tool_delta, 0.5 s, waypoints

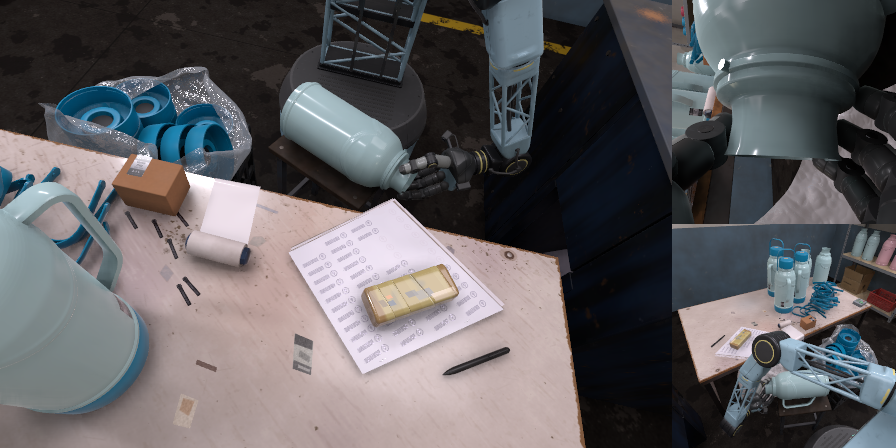R 264 716 578, -96 19 -19, 15 97 21, 73, tips 0 -48 176, 30 62 178, 0 48 178, -30 38 178. Camera 1237, 10 85 51, 99 -12 0

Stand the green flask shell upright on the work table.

R504404488497501508485t500521496i500486500m500489499r500489498
